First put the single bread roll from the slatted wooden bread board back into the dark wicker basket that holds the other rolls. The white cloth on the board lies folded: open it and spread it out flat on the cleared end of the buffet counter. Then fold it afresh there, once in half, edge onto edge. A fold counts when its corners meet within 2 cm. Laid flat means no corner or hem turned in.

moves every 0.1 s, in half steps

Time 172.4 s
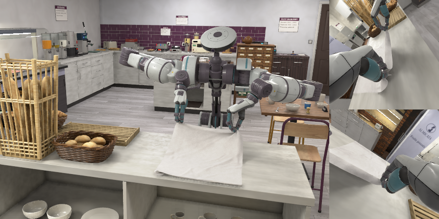C516 R523634677496599485476484404000t521555650i530567653m506568652e442560781 L595638654498600492600503507000t521448653i531432655m506435654e717598713

R516550557514502497500 L516544562508508498500e527514522
R517552559514502497500 L516548562508508498500
R515550560513500498500 L516546562508508498500t502487496i498512496m500504498
R514552558513500498500e491518505 L517546561508508498500t502489496i498510496
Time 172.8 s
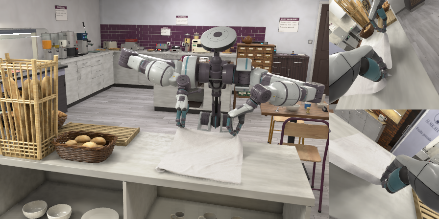C516 R527645690498600494475493403000t521555650i530567653m506568652e441562782 L598648667499600497600501502000t521448653i530432656m506435654e723602718

R516550557512500496500e494524501 L515542560505508497500t502491497i499509497m500503499
R513540547510500497500 L512536550505506497500t502492497
R508528534508500498500 L509524536504506500500t502491497
R504520521 L506518520t502492498
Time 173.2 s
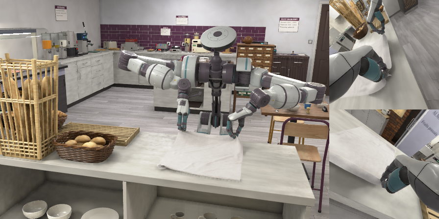C516 R529652699500600499475499403000t521555650i530567653m506568652e440566782 L601654676500600499600500497000t521448653i531432655m506435654e727604722

hold
hold
Lt502491497
hold
hold
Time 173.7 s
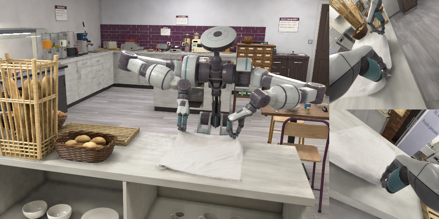C516 R529653700500600500475500403000t521555650i530567653m506568652e440566782 L601655677500600500600500497000t521448653i531432656m506435655e727604723

L501498502
hold
hold
hold
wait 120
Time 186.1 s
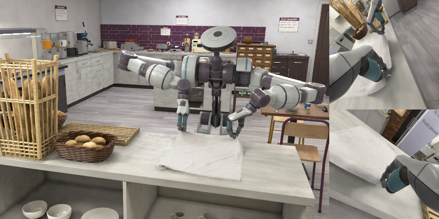C516 R529653700500600500475500403000t521555650i530567653m506568652e440566782 L601655677500600500600500497000t521448653i531432656m506435655e727604723

R497486486498500501500 L497488486499498498500
R493472470494498501500 L493474470497496499500
R488456454492498502500 L487460453496494502500
R484446443490498503500e502482504 L485452440495494503500
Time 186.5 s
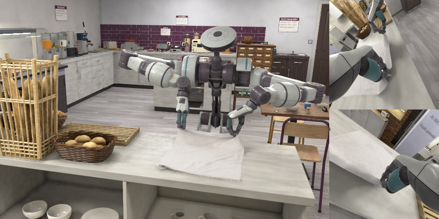C516 R527646692499600496476496403000t521555650i530567653m506568652e440564782 L599648670499600498600501500000t521448653i531432656m506435655e725603720

R483436432486498503500e504484500 L482444433492492502500e472478472
R483432428484498504500e506482499 L481438427492490502500e468472472
R481426427484498504500e508478498 L480432425490490503500e466472473
R482430429483496502500e506482499 L481438427490492503500t502489496i499510496m500504498e466478473
